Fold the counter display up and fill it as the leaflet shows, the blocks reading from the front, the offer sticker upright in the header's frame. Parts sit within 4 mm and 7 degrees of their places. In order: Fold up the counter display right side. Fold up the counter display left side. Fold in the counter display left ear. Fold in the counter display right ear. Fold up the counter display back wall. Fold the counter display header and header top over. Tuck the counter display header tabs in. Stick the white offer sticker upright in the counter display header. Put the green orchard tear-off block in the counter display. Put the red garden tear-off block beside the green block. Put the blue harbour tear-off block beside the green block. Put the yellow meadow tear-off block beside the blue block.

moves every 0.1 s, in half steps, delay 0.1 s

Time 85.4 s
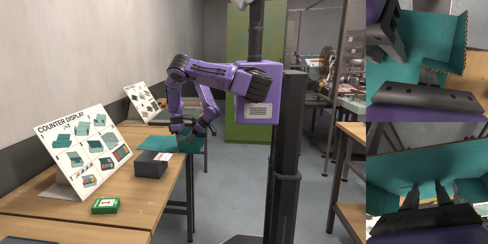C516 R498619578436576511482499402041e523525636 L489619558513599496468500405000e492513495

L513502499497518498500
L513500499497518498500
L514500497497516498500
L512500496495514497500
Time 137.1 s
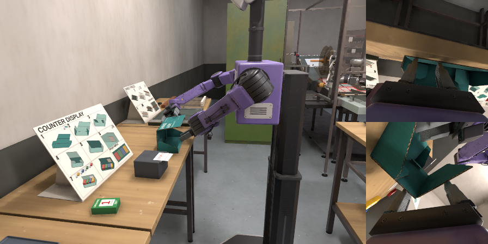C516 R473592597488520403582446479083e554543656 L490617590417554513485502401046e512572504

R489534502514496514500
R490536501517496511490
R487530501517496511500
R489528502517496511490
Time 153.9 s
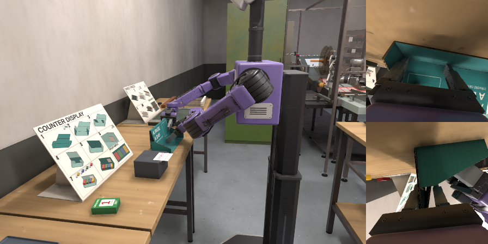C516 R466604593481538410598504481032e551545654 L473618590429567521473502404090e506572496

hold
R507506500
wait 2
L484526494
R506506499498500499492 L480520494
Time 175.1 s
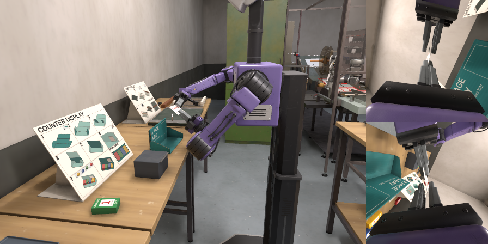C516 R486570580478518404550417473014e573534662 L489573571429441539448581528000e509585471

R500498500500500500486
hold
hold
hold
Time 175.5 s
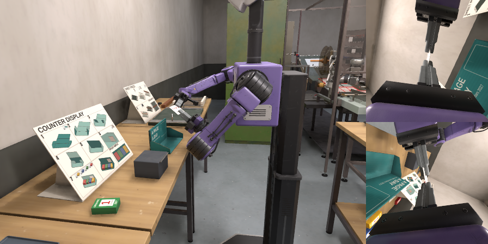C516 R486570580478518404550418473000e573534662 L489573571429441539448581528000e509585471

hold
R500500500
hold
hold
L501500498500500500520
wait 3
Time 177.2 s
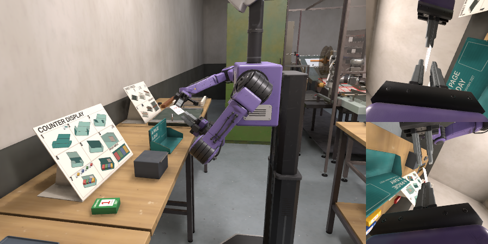C516 R486570581478519404553420472000e574534662 L494577567426446540453584526020e512588468

R500508524515500527500 L494486484485498461500
R499512526516500530500 L493484488485496458500e507500478
R499514526516500530500 L493486493483496457500
R499516526516500530500 L491486499483496457500
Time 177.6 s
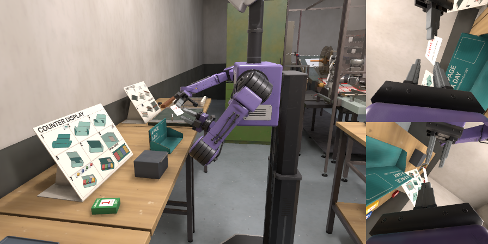C516 R486572585474523406564431465000e576533662 L493574565416466542472594518034e512587463

R499518526516502530500 L487486501483498457500
R497522522518502531500 L482486505483498457500
R495524521518500531500 L477486506482498454500
R494526520518500531500 L471488507482498454500e498500525
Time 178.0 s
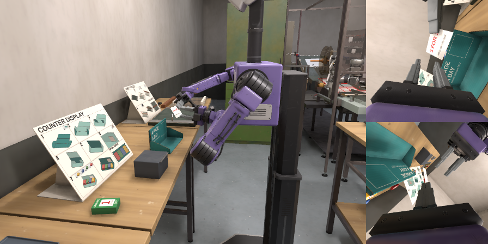C516 R486575589469527409574447459000e579533662 L490572565410491543494599508034e513587464

R492528519518500531500 L468488508482498454500
R492530516516500530500 L466490508481498456500
R490530515516500530500 L464490510483498457500
R491532513516500530500 L463492512483498457500
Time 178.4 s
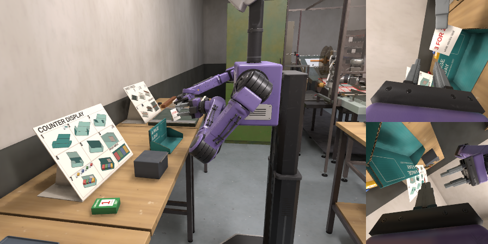C516 R484579592465530411582464455000e580533662 L485570566411518541519598498034e512587468

R489534512518500531500 L463496512484496456500e486484546
R489536509518502531500 L464500510482498454500
R487536508518502531500 L469504510482498454500
R484540506515502527500 L472506510481498456500e480474547
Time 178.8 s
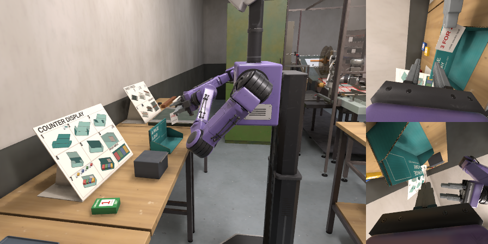C516 R482584594459531414586483453000e580534662 L479570568418543537542590490034e509584475

R479542505513500523500 L473508511481498456500
R469550506509500516500 L473512511483498457500
R457558507 L474514514484498456500
R451560508 L474516514484496456500
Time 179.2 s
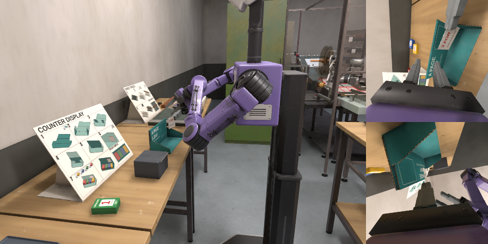C516 R479591595455532416588497452000e577535662 L475571570430565530563576482034e506580482

R452554507e443528491 L474518517482496454500
R463540504 L474520517482496454500
L478522519484498456500
L477524520483498457500
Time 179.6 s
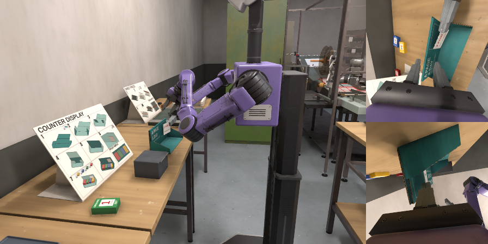C516 R471600596455532416588498452000e568539661 L470575573448583522580556477034e502573489

L478528522483498457500e487448542
R500500500 L476530522483498457500
L474532524484498456500e487436544
L476534525484498456500
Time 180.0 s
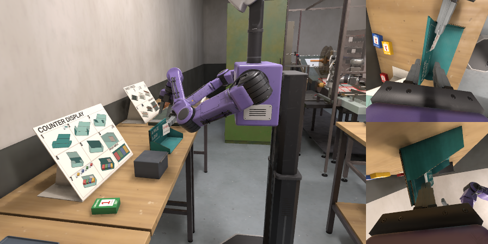C516 R471600596455532417588498452000e566539660 L466579577470594512591533473034e500565496

L477532523485498458500e497430551
L481528521487498465500
L484524516490498472500
L489518512493498481500e510456536
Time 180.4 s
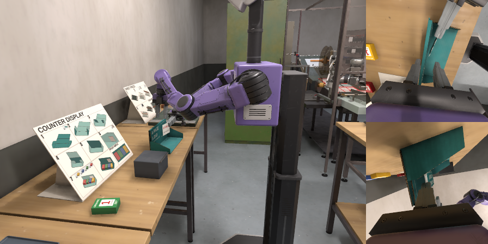C516 R471600596455532417588498452000e566539660 L463584580490599504596511473034e500554505

hold
hold
hold
hold
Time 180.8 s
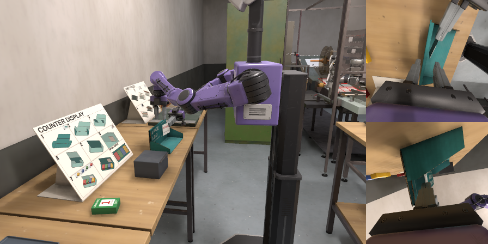C516 R471600596455532417588498452000e566539660 L462586582499600501596502473034e501549510

hold
R498500499 L496508499
R496500499 L492516502
R493500500 L492528502e500502500
R492498502 L494538501
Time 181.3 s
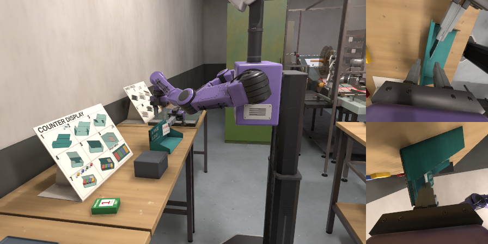C516 R471600596455532417588498452000e566539660 L461587582498600501596502473034e501549510

R492498502 L498544499e497508493
R492498502 L501548498
L501550498e498510492
L501552498500500500496
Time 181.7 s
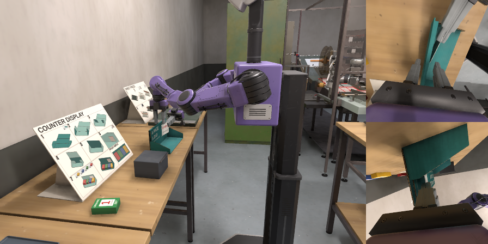C516 R469600596455532417588498452000e565539660 L460594582498600501596502473034e501550509

L501552498
L500552500501500498496
L500546500
L500536500
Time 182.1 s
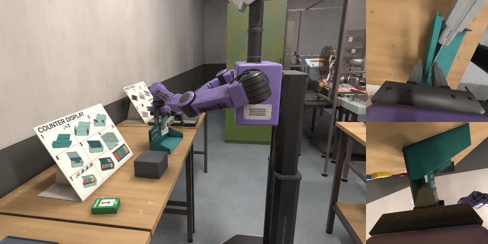C516 R469600597455532417588498452000e565539660 L460602582498600501596502473026e502552509

L498522499
hold
hold
hold
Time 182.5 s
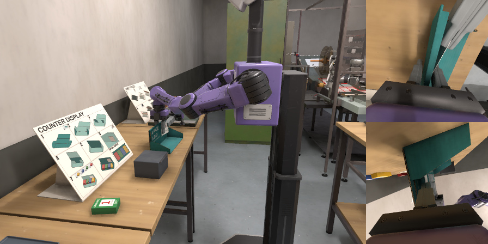C516 R469600597455532417588498452000e565539660 L460607582499600501596501473026e503554509

L501500498
hold
hold
hold
L500500500500500500497
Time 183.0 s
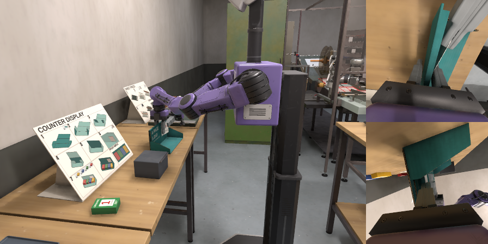C516 R469600597455532417588498452000e565539660 L460607581499600501596501473026e503554509

hold
hold
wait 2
L500498500500500500497
hold
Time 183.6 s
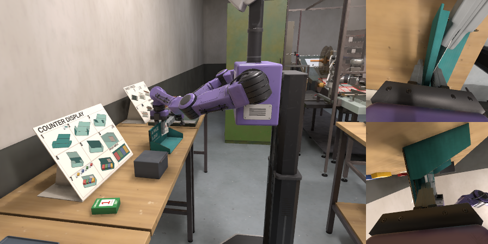C516 R469600597455532417588498452000e565539660 L460607582499600501596501473020e503554509

L500500500500500500497
hold
L500500500500500500497
hold
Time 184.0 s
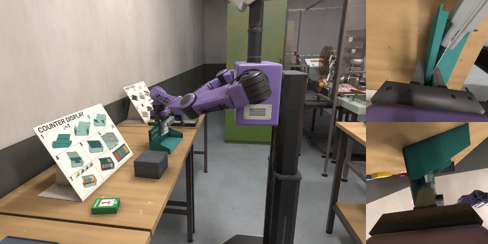C516 R469600597455532417587498452000e565539660 L460607582499600501596501473016e503554509

L500500500499500502497
hold
hold
hold
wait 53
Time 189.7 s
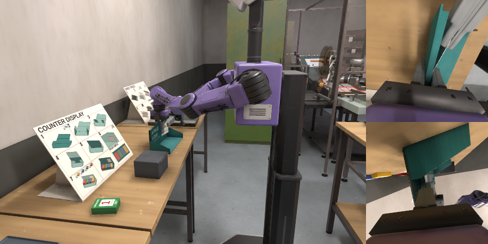C516 R469600597455532417587498452000e565539660 L460607582499600501596502473016e503554509

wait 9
R502500497
R505500496500500500514
R505500496500500500507
L501500498500500500497
hold
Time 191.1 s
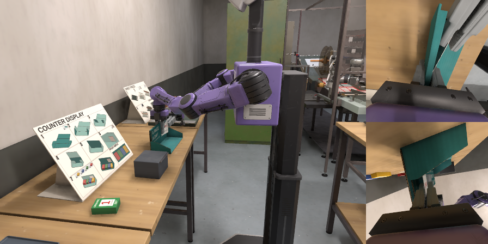C516 R470600596455532417587498452004e565539660 L460607582498600501596502473016e503554510

hold
R503498502 L498500499
R504496508
R508494513
R509492516
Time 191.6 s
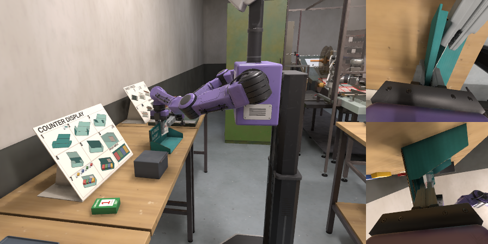C516 R470600597454532417587498451004e566539660 L461607582499600501596501473016e503554509

R510492517
R512492518
R511494519
R513492521
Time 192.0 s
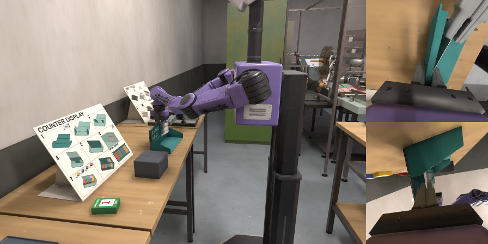C516 R471599599454532417587498451004e568538661 L460607582499600501596502473016e503554509

R513492523 L500500500500498500497
R514490526
R511492519
hold
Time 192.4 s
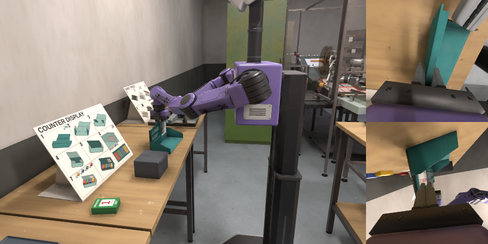C516 R473597603455532417587498451004e571537661 L460607582499600501596501473014e503554509

hold
hold
R500500500
hold
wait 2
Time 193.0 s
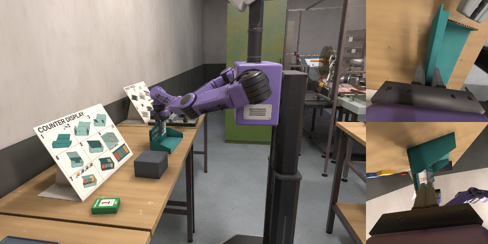C516 R474597605455532417587498452004e572537661 L460607582499600501596501473014e503554510

R500498507500496500500
R497496515500492500500
R493494522499484502500
R488494525499478502526
R480496523499474502500
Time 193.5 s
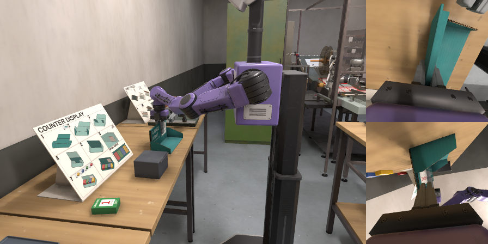C516 R474596607459532415590498456004e570537661 L460607582499600501596501473014e503554510

R474498517500474500500
R473498508500478500500
R476500503502482501500
R484498502
